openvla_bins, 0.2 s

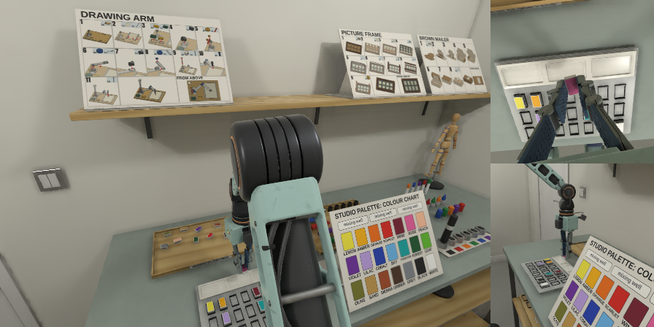R -7 329 702, 0 92 39, 88 -19 44, 18. Base. Camera 667, 0 -92 -39

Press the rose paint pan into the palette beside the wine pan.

160 137 120 129 146 137 15 128 128 128
